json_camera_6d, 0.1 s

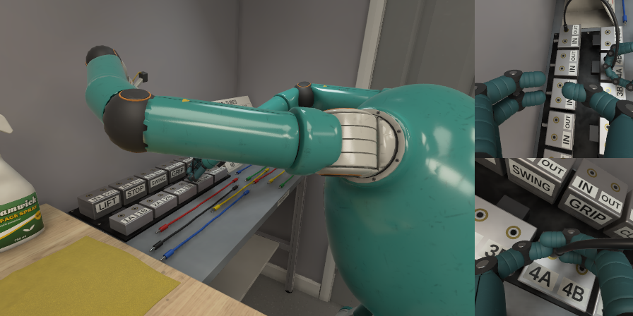R -163 58 904, -71 55 44, 6 -58 81, 0, tips 0 -9 129, 12 -5 128, -12 12 131. L -280 -117 814, 10 43 90, 86 41 -29, 16, tips 0 17 130, 12 -16 131, -12 -16 131. Base. Camera 1262, 3 -94 -33
{"right": {"position": [-0.163, 0.058, 0.904], "rotation": [-0.704, -0.601, -0.378, 0.056, -0.577, 0.815], "gripper": 0.000, "thumb": [0.000, -0.009, 0.129], "index": [0.012, -0.005, 0.128], "middle": [-0.012, 0.012, 0.131]}, "left": {"position": [-0.280, -0.117, 0.814], "rotation": [0.493, -0.804, 0.333, 0.864, 0.411, -0.290], "gripper": 0.016, "thumb": [0.000, 0.017, 0.130], "index": [0.012, -0.016, 0.131], "middle": [-0.012, -0.016, 0.131]}, "base": [0.000, 0.000, 0.000]}

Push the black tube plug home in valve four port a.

{"right": {"position": [-0.160, 0.072, 0.911], "rotation": [-0.711, -0.595, -0.374, 0.054, -0.576, 0.816], "gripper": 0.000, "thumb": [0.000, 0.008, 0.116], "index": [0.012, -0.014, 0.120], "middle": [-0.012, -0.006, 0.121]}, "left": {"position": [-0.281, -0.118, 0.815], "rotation": [0.494, -0.803, 0.333, 0.864, 0.411, -0.290], "gripper": 0.016, "thumb": [0.000, 0.018, 0.130], "index": [0.012, -0.016, 0.131], "middle": [-0.012, -0.016, 0.131]}, "base": [0.000, 0.000, 0.000]}
